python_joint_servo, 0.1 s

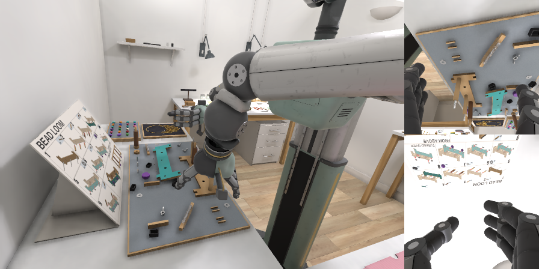R joints 12 60 -75 143 72 -22 -79, 487 -213 242, 99 11 1, -11 99 0, 36, tips 0 -28 145, 23 26 146, 0 26 146, -23 26 147. L joints 100 40 -107 103 -61 23 -45, 499 105 147, -15 -38 -91, 93 -36 0, 126, tips 0 76 145, 23 -74 147, 0 -74 147, -23 -74 147. Torso joints 757. Camera 720 466 456, -43 -82 -37, -90 43 9
right.servo_j([0.201, 1.053, -1.302, 2.500, 1.265, -0.386, -1.374])
right.gripper.move(0.036)
right.move_thumb(0.000, -0.028, 0.145)
right.move_index(0.023, 0.026, 0.146)
right.move_middle(0.000, 0.026, 0.146)
right.move_ring(-0.023, 0.026, 0.147)
left.servo_j([1.744, 0.700, -1.869, 1.796, -1.062, 0.393, -0.782])
left.gripper.move(0.126)
left.move_thumb(0.000, 0.076, 0.145)
left.move_index(0.023, -0.074, 0.147)
left.move_middle(0.000, -0.074, 0.147)
left.move_ring(-0.023, -0.074, 0.147)
torso.move(0.757)

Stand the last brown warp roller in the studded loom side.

right.servo_j([0.277, 1.275, -1.269, 2.451, 1.020, -0.358, -1.015])
right.move_thumb(0.000, -0.028, 0.144)
right.move_ring(-0.023, 0.026, 0.146)
left.servo_j([1.745, 0.700, -1.869, 1.796, -1.063, 0.394, -0.782])
